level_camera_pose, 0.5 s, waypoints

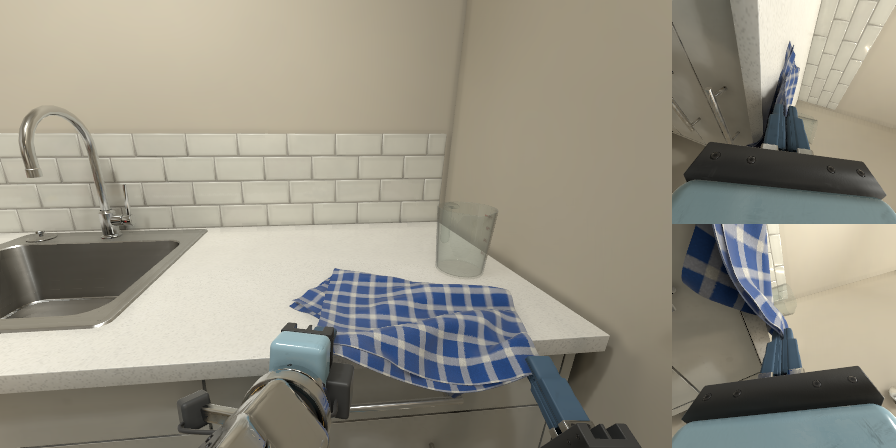R 259 284 299, 1 -37 93, 0 -93 -37, 3. L -15 247 305, 16 28 95, 5 -96 27, 6. Camera 1201, 0 29 96, 100 0 0
R565571325501463593500407463003 L496562326516528595505404527006

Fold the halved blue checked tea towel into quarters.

R565575324501459591500409459026 L496562326517527595505404527003
